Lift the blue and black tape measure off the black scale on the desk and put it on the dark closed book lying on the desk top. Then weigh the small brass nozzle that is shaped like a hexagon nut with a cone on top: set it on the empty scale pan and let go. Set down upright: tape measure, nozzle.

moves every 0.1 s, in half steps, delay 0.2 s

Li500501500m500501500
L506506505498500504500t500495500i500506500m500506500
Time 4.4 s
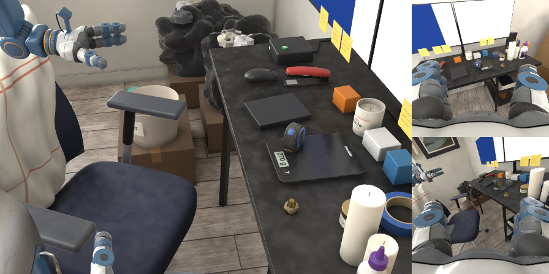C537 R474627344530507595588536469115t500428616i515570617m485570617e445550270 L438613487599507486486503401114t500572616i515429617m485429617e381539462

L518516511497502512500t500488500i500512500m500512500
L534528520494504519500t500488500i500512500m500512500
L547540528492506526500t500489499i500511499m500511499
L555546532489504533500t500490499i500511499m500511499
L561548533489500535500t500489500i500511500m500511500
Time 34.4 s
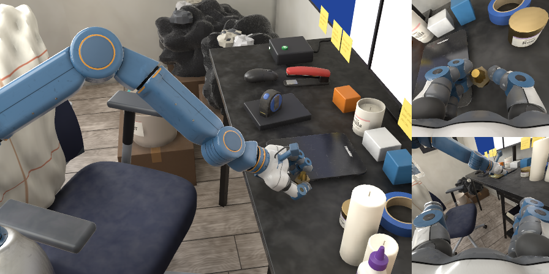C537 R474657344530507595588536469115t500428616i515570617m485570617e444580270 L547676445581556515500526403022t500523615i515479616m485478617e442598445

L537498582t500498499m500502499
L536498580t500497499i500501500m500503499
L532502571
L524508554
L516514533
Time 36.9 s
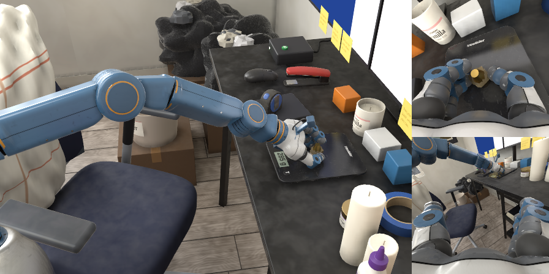C537 R474657344530507595588536469115t500428616i515570617m485570617e444580270 L560680471582556515500526403024t500523615i515477616m486475618e449617441

Lt500510501
Lt500509501
L496496498t500512501i500495500m500497500
L488482497t500511501
L478468496t500510501
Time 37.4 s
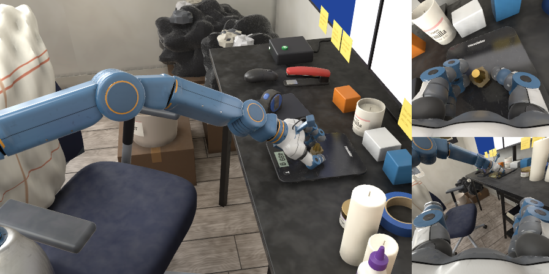C537 R474657344530507595588536469115t500428616i515570617m485570617e445580270 L559679471582556515500525403037t500531615i515472617m485471618e449616441

L466456497t500501501
L454448494t500496500
L443440490t500494500
L437438489
L440440489
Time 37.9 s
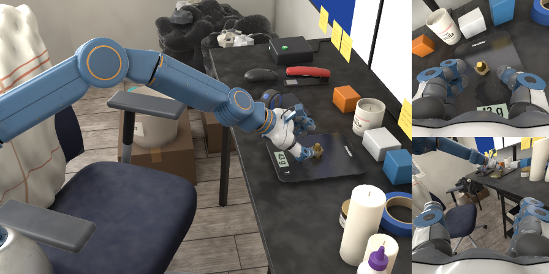C537 R474657344530507595588536469115t500428616i515570617m485570617e444580270 L549668469582556515500526403044t500536616i515469617m485469618e439598449

L451452491
L466468495
L480482497
hold
L498496501
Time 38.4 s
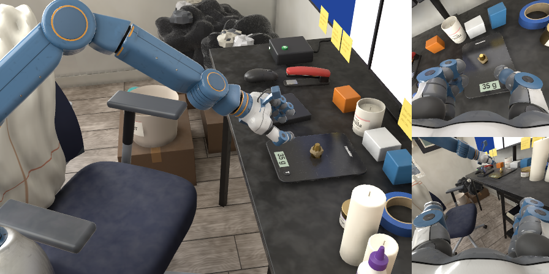C537 R474657344530507595588536469115t500428616i515570617m485570617e445580270 L537657467582556515500526403042t500533616i515468617m485469618e428585452

hold
hold
L500500500
hold
hold
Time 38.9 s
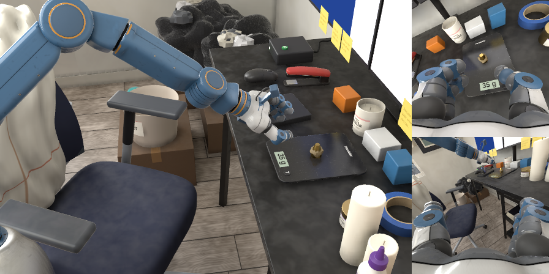C537 R474657344530507595588536469115t500428616i515570617m485570617e444580270 L537656467582556515500526403042t500533616i515468617m485469618e428584452

hold
hold
hold
hold
hold
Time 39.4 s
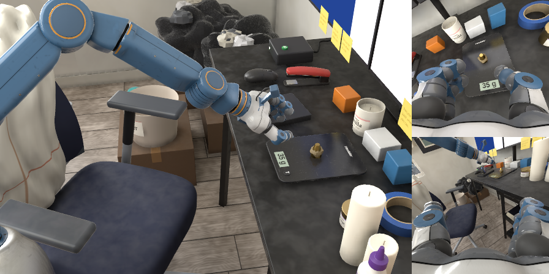C537 R474657344530507595588536469115t500428616i515570617m485570617e444580270 L537656467582556515500526403042t500533616i515468617m485469618e428585452

hold
hold
hold
hold
hold
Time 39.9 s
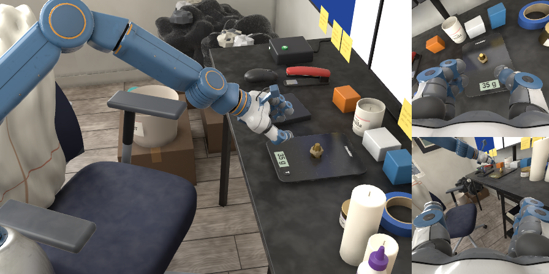C537 R474657344530507595588536469115t500428616i515570617m485570617e444580270 L537656467582556515500526403042t500533616i515468617m485469618e428585452

hold
hold
hold
hold
hold
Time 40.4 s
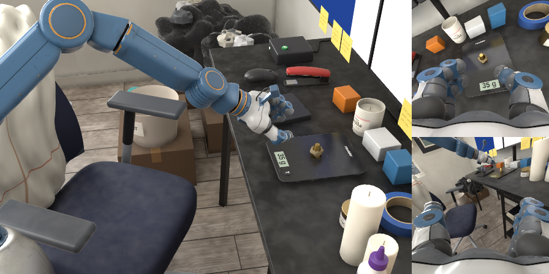C537 R474657344530507595588536469115t500428616i515570617m485570617e444580270 L537656467582556515500526403042t500533616i515468617m485469618e428585452

done
